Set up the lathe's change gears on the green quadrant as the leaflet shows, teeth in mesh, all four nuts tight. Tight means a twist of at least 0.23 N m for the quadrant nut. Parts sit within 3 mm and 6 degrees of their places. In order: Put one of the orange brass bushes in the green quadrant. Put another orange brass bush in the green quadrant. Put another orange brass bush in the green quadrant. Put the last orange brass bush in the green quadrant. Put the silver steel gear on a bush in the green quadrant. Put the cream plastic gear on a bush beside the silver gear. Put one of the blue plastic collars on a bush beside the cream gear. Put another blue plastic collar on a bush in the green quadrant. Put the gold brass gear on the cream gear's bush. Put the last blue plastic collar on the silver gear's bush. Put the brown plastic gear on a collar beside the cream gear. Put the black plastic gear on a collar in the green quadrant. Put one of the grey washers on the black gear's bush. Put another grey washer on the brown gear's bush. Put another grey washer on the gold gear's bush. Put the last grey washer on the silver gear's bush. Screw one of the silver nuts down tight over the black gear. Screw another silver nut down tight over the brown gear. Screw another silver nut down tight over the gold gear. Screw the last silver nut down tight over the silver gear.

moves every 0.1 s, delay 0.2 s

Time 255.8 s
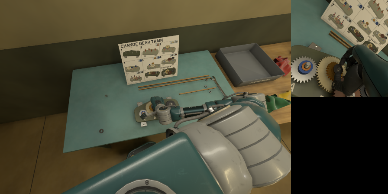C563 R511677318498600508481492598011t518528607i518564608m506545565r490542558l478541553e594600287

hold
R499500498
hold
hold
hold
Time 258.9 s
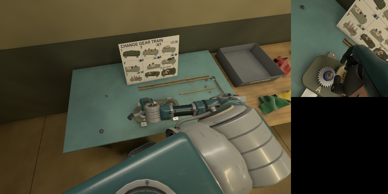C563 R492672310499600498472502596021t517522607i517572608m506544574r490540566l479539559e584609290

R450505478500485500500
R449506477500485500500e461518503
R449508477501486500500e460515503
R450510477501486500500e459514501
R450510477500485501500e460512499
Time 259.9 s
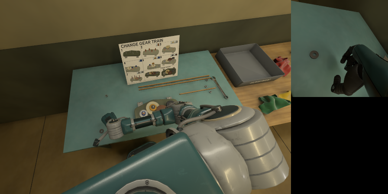C563 R440680287500600500429500570021t517522607i517572608m506544574r490540566l479539559e542628290

R475522489500496501500e478503492
R490519495500498501500
R498510498
hold
R500499499500500500500
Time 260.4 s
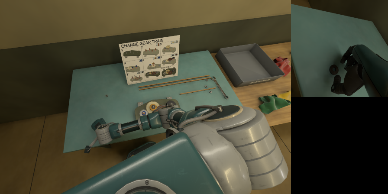C563 R427689282500600500423500563021t517522607i517572608m506544574r490540566l479539559e527630286

hold
hold
R498503499
R497508498501500500500
R497510497
R498510497
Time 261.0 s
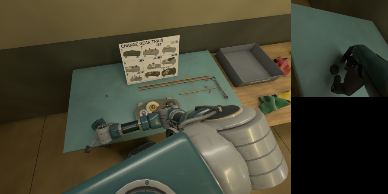C563 R426690282500600500422500563021t517522607i517572608m506544574r490540566l479539559e526630286

R499508499
R500505499
R500502499
hold
hold
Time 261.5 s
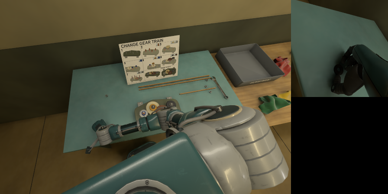C563 R425694281499600500422499563020t517522606i517571607m506544574r490540566l479539559e525630284

Rt501505500i501495500
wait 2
Ri500496500
Rt500502500i500496500
Rt500502500i500496501
R500501499t500499500i500500501
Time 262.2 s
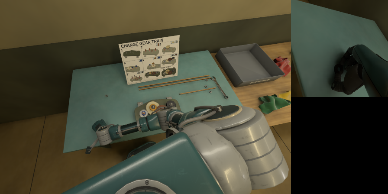C563 R425694281499600500422500563013t517527606i518565607m506544574r490540566l479539559e525630284

Rt500502499i500498499m500500499r500500499l500501499
Rt500503499m500500497r500500497l501500497
Rt500504499i500496499l501500497
Ri501496499m500500497r500500497l501501497
R500497499m500500497r500500497l501500497
R500492499m500500497l500500498
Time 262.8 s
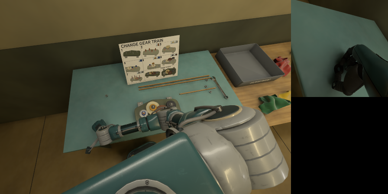C563 R425694281499600500422499563011t517528606i518565608m506544571r490540563l479539557e525630284

R502484500m500500497r500500497l500500498
R506477501500501500500
R518474506501504500500i500495498m500500497r500501498l500501499
R532476512502508500500e529498508
R544481516502512501500e539497506
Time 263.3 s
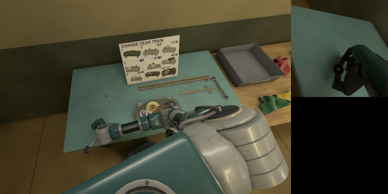C563 R428686282499600500423499564011t517528607i518565608m506544567r490540559l479540553e527630286

R550486518502515501500m500501499r500501499l500501499e543497501
R551490517503516501500e543496497
R550492516503517501500e541495495
R550492515503518501500e539494493
R550492516504518501500e539492493
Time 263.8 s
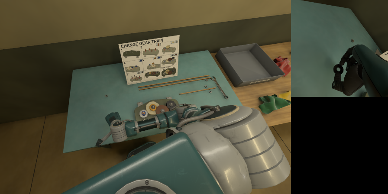C563 R451678291498600505441495580012t517528607i518564608m506545564r490542558l478541552e546629287

R550492518504517500500e538489495
R551491519503517500500e539486496
R550491518503515501500e539482498
R550492518503513501500e539479499
R543497515502510500500e534479500
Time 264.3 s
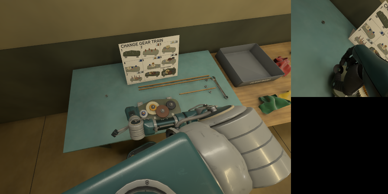C563 R477673301498599510469489594012t517528607i518564608m506545564r490542557l478541552e567623284

R532503511501506500500
R518505506
R508503502501501499500
hold
hold
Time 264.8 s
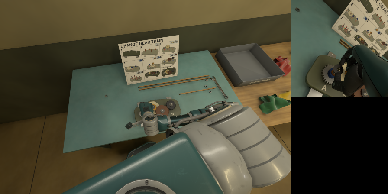C563 R494673307498599513480487597012t517528607i518564608m506545564r490542557l478541552e581614284

hold
hold
hold
R499500498
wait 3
R500503499500500501500
R500507498501500503500
R500508498502500503500
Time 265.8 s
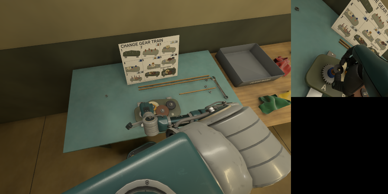C563 R495673307499599514481486597012t517528607i518564608m506545564r490542557l478541552e582614284

R500505498501500502500
R500503498
R500502498
hold
R499500499
